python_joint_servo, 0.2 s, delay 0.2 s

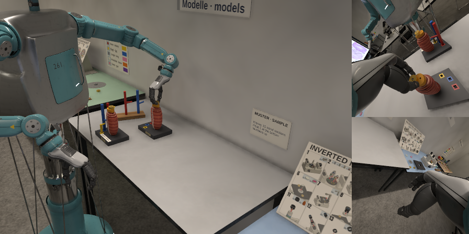R joints -17 58 -5 120 30 -53 36, 367 -370 176, 1 0 -100, 100 0 1, 65, tips 15 7 125, 21 87 126, 4 87 125. L joints 66 57 -88 73 -60 77 69, 394 343 188, 0 0 -100, 44 90 0, 15, tips 18 -30 124, 22 -63 126, 3 -59 125. Torso joints 490. Base. Camera 851 -1048 750, -22 89 -41, 97 25 0
right.servo_j([-0.296, 1.016, -0.083, 2.102, 0.530, -0.926, 0.623])
right.gripper.move(0.065)
right.move_thumb(0.015, 0.007, 0.125)
right.move_index(0.021, 0.087, 0.126)
right.move_middle(0.004, 0.087, 0.125)
left.servo_j([1.159, 1.000, -1.538, 1.275, -1.046, 1.348, 1.210])
left.gripper.move(0.015)
left.move_thumb(0.018, -0.030, 0.124)
left.move_index(0.022, -0.063, 0.126)
left.move_middle(0.003, -0.059, 0.125)
torso.move(0.490)
base.move(0.000, 0.000, 0.000)

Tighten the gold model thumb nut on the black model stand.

right.servo_j([-0.298, 1.016, -0.082, 2.103, 0.530, -0.925, 0.623])
left.servo_j([1.167, 0.993, -1.542, 1.277, -1.061, 1.367, 1.199])
left.gripper.move(0.000)
left.move_thumb(0.012, -0.058, 0.112)
left.move_index(0.020, -0.041, 0.117)
left.move_middle(0.004, -0.051, 0.121)
